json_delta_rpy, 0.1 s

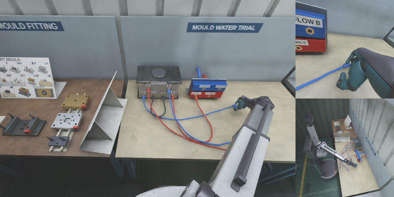R 669 -414 41, 15 35 -92, 86 -51 -5, 14, tips 17 24 104, 17 72 105, 7 36 87, -9 32 78, -18 32 70. Base. Camera 32 171 823, 66 2 -75, 2 -100 0

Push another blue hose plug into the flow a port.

{"arm": {"position": {"x": -0.5, "y": -0.1, "z": -1.3}}}
